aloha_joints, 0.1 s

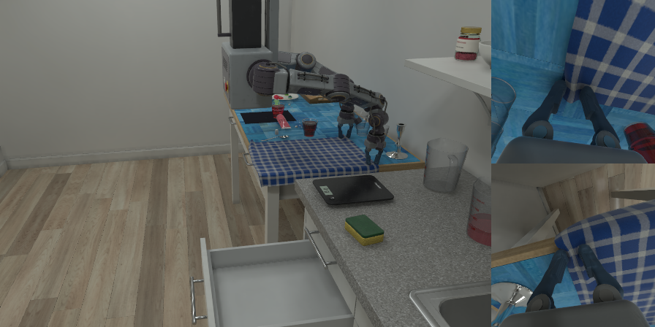R joints 85 5 52 39 60 -26 43, 491 -179 865, -2 -1 -100, -100 0 2, 16. L joints 88 -3 41 42 52 -33 -123, 490 130 865, -2 0 -100, -100 -1 2, 20. Torso joints 555. Base. Camera -237 -1608 1546, 13 90 -41, 99 -15 -1
[1.529, -0.045, 0.721, 0.727, 0.905, -0.575, -2.146, 0.28, 1.486, 0.086, 0.900, 0.686, 1.056, -0.453, 0.742, 0.22, 0.555, 0.000, 0.000, 0.000]

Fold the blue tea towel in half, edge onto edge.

[1.539, -0.017, 0.751, 0.790, 0.910, -0.529, -2.134, 0.14, 1.492, 0.123, 0.934, 0.758, 1.059, -0.402, 0.759, 0.11, 0.555, 0.000, 0.000, 0.000]
